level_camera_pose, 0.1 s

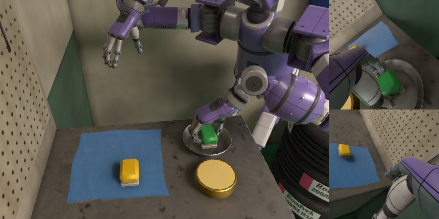R -120 407 789, 0 100 0, -62 0 -78, 96, tips 15 -12 123, 21 106 124, 4 106 125, -13 107 122. L 126 583 622, 0 100 1, 99 0 11, 45, tips 16 -16 124, 21 -76 125, 4 -76 125, -12 -76 122. Camera 1484, 0 62 79, 100 0 0
R470602447500600500438500422096t500500500i500500500m500500500r500500500 L532646406500600501599500511045t500500500i500500500m500500500r500500500

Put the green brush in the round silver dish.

L531648406500600501599500511030t499482497i500510499m500506499r499503499
